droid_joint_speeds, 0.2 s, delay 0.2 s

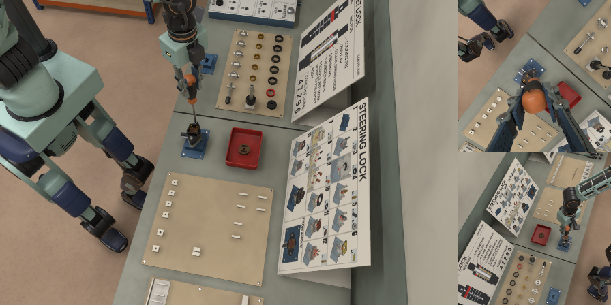R joints 1 17 40 115 -13 53 60, 373 229 1045, -1 1 -100, 26 97 0, 31. Torso joints 398. Base. Camera 762 -244 1768, -24 42 -87, 87 50 0

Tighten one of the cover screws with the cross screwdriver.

[-0.38, -0.07, -0.44, 0.01, 0.13, -0.04, 2.02, 0.84, 0.000, 0.000, 0.000, 0.00]
